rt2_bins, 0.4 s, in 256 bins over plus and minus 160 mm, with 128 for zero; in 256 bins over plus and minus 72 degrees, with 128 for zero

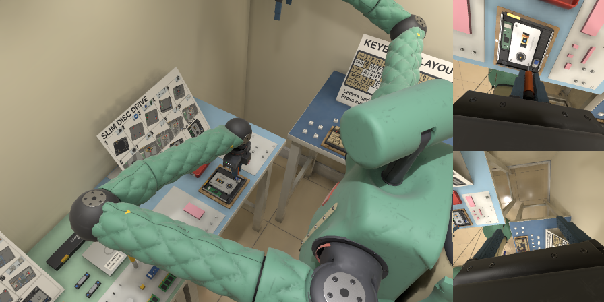R 543 -718 1225, 0 0 -100, 0 -100 0, 110. L 478 -185 899, 0 -1 -100, -7 -100 1, 16. Camera 174 535 1978, 27 -57 -78, -90 -44 0

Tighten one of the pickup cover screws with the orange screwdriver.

0 128 128 128 128 128 128 0 128 128 128 128 128 96 234
